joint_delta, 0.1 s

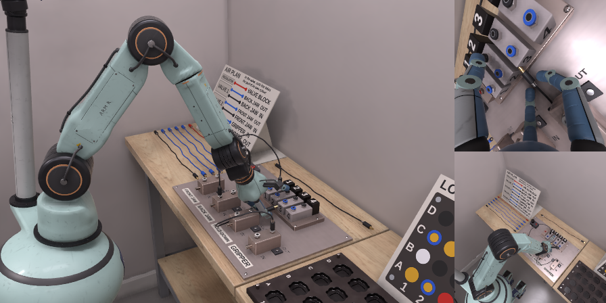R joints 25 24 124 -70 -15 -127, 465 -174 22, 51 -2 -86, -86 5 -51, 70, tips 0 -86 146, 21 9 147, -18 10 148. Torso joints 255. Camera -279 -1015 755, 53 73 -44, 81 -59 -2

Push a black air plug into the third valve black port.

R487500500585522461502i501501500m499500500
